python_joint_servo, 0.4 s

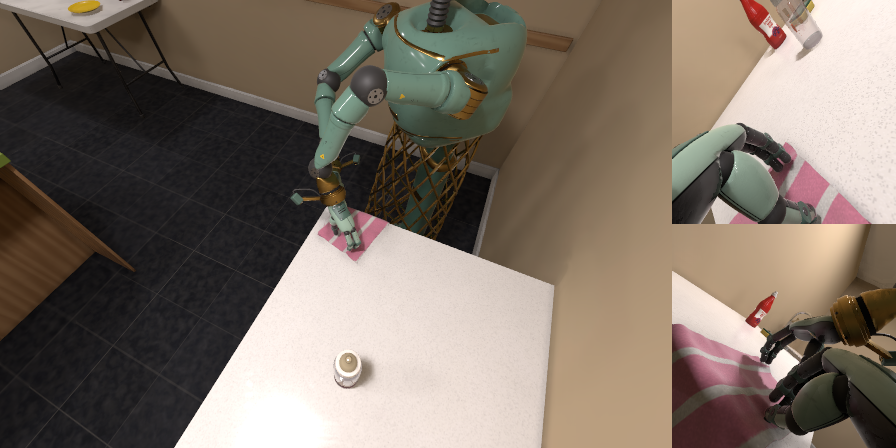R joints 56 5 82 73 9 2 -121, 357 183 17, 5 56 -83, 33 77 54, 3, tips 13 31 105, 18 48 105, 3 47 105. L joints 111 -3 0 88 -47 -51 152, 380 274 24, -1 3 -100, 34 -94 -3, 46, tips 13 -10 105, 18 -69 105, 4 -68 105. Torso joints 794. Camera 539 676 714, -19 -54 -82, -94 33 0
right.servo_j([0.972, 0.080, 1.426, 1.281, 0.151, 0.029, -2.112])
right.gripper.move(0.003)
right.move_thumb(0.013, 0.031, 0.105)
right.move_index(0.018, 0.048, 0.105)
right.move_middle(0.003, 0.047, 0.105)
left.servo_j([1.944, -0.044, 0.008, 1.531, -0.822, -0.894, 2.650])
left.gripper.move(0.046)
left.move_thumb(0.013, -0.010, 0.105)
left.move_index(0.018, -0.069, 0.105)
left.move_middle(0.004, -0.068, 0.105)
torso.move(0.794)

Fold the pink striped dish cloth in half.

right.servo_j([0.970, 0.074, 1.426, 1.266, 0.151, 0.021, -2.112])
right.gripper.move(0.006)
right.move_thumb(0.013, 0.028, 0.106)
left.servo_j([1.919, -0.045, 0.005, 1.510, -0.822, -0.890, 2.651])
